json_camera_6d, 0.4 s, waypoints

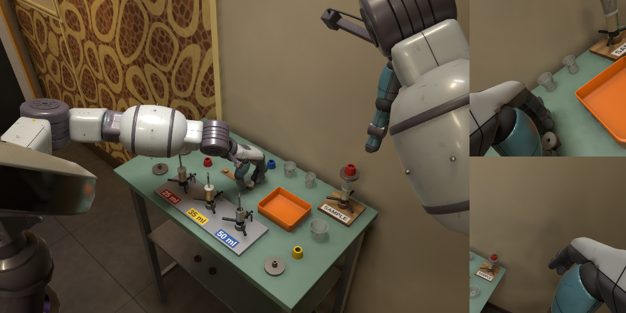R 269 -53 669, 2 77 63, 75 -43 50, 119, tips 21 -13 152, 30 130 154, 6 130 155. L 49 81 1329, 2 78 63, -74 43 -51, 38, tips 21 -29 153, 34 -87 155, 9 -87 155. Base. Camera 934, -2 -77 -63
{"right": {"position": [0.269, -0.053, 0.669], "rotation": [-0.657, -0.467, 0.592, 0.754, -0.428, 0.498], "gripper": 0.119, "thumb": [0.021, -0.013, 0.152], "index": [0.030, 0.130, 0.154], "middle": [0.006, 0.130, 0.155]}, "left": {"position": [0.049, 0.081, 1.329], "rotation": [0.667, 0.458, -0.588, -0.745, 0.430, -0.510], "gripper": 0.038, "thumb": [0.021, -0.029, 0.153], "index": [0.034, -0.087, 0.155], "middle": [0.009, -0.087, 0.155]}, "base": [0.000, 0.000, 0.000]}

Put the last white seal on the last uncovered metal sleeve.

{"right": {"position": [0.269, -0.053, 0.669], "rotation": [-0.657, -0.467, 0.592, 0.754, -0.429, 0.497], "gripper": 0.119, "thumb": [0.021, -0.013, 0.152], "index": [0.030, 0.130, 0.154], "middle": [0.006, 0.130, 0.155]}, "left": {"position": [0.049, 0.083, 1.330], "rotation": [0.670, 0.457, -0.585, -0.742, 0.433, -0.511], "gripper": 0.035, "thumb": [0.021, -0.031, 0.153], "index": [0.034, -0.084, 0.155], "middle": [0.009, -0.085, 0.155]}, "base": [0.000, 0.000, 0.000]}
